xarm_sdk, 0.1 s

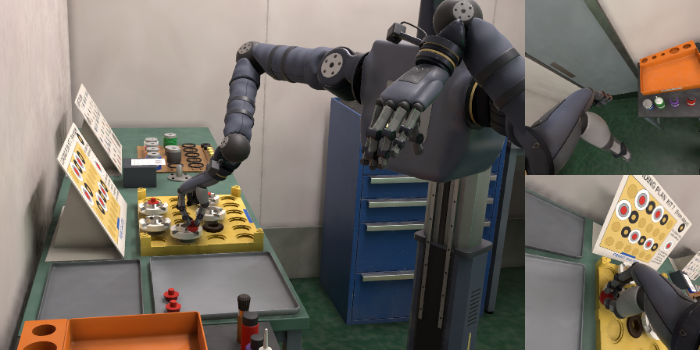R 332 -472 920, 1 0 -100, 54 -84 0, 6, tips 15 34 124, 24 55 126, 6 56 125, -10 41 59, -22 40 53. L 468 249 1272, 0 0 -100, -100 0 0, 96, tips 15 12 123, 21 -106 124, 4 -106 125, -13 -107 122, -28 -104 102. Base. Camera 1276 875 1524, -63 -72 -28, -76 65 3
right.set_servo_cartesian([332.5, -472.0, 920.0, 179.9, -0.5, 32.7])
right.set_gripper_position(54)
right.move_thumb(15.3, 34.4, 124.0)
right.move_index(23.8, 54.9, 125.6)
right.move_middle(6.4, 56.1, 125.5)
right.move_ring(-9.8, 41.2, 58.6)
right.move_little(-21.5, 40.4, 53.0)
left.set_servo_cartesian([467.5, 249.4, 1272.3, 180.0, 0.0, -90.0])
left.set_gripper_position(850)
left.move_thumb(15.1, 12.0, 123.1)
left.move_index(21.1, -105.7, 124.2)
left.move_middle(4.0, -106.2, 125.3)
left.move_ring(-12.5, -106.9, 121.5)
left.move_little(-28.1, -104.4, 102.2)
base.move(0.0, 0.0, 0.0)

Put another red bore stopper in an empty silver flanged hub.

right.set_servo_cartesian([295.2, -504.9, 929.9, 180.0, -0.4, 32.6])
right.set_gripper_position(0)
right.move_thumb(16.2, 40.9, 122.1)
right.move_index(22.9, 51.1, 124.4)
right.move_middle(6.2, 52.7, 124.1)
right.move_ring(-9.9, 41.1, 58.7)
right.move_little(-21.5, 41.1, 52.5)
left.set_servo_cartesian([467.7, 249.7, 1272.2, 180.0, 0.0, -90.0])
base.move(0.1, -0.1, 0.0)
